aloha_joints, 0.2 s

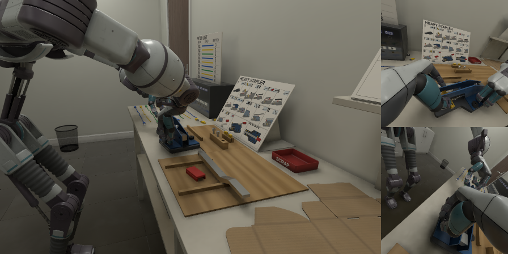R joints 116 57 -118 106 126 -51 -85, 573 -211 43, 1 1 -100, -36 93 1, 12, tips 18 42 152, 34 71 154, 8 78 153. L joints 84 54 -92 134 8 -53 128, 560 -3 103, 11 -69 -71, -99 -16 0, 17, tips 21 -32 153, 23 -84 155, 9 -55 93. Torso joints 467. Camera 534 -1143 385, 14 95 -30, 99 -14 0
[1.465, 0.939, -1.610, 2.346, 0.131, -0.932, 2.236, 0.15, 0.021, -0.032, 0.153, 0.023, -0.084, 0.155, 0.009, -0.055, 0.093, 2.026, 0.992, -2.067, 1.845, 2.193, -0.896, -1.477, 0.10, 0.018, 0.042, 0.152, 0.034, 0.071, 0.154, 0.008, 0.078, 0.153, 0.467]

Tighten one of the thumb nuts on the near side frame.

[1.464, 0.939, -1.610, 2.345, 0.130, -0.931, 2.236, 0.15, 0.021, -0.031, 0.153, 0.023, -0.084, 0.154, 0.009, -0.055, 0.093, 2.026, 1.002, -2.064, 1.852, 2.193, -0.873, -1.451, 0.00, 0.027, 0.069, 0.142, 0.031, 0.058, 0.148, 0.008, 0.065, 0.148, 0.467]
